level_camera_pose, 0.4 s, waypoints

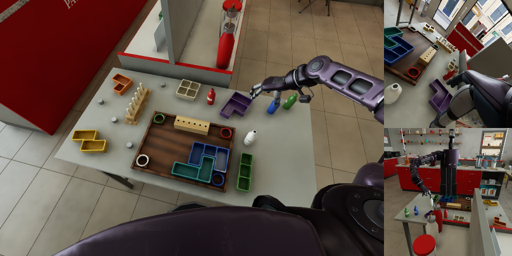R 269 532 413, 0 100 0, -90 0 44, 79, tips 13 -7 104, 20 83 106, 5 86 105, -8 34 56, -18 33 50. Base. Camera 699, 0 88 48, 100 0 0
R567633353500600500410500544079t500500500i500500500m500500500r500500500l500500500 B500500500

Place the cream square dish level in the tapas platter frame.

R567633353500600500410500544078i500503499m499501500r500500501l500500501 B575588528
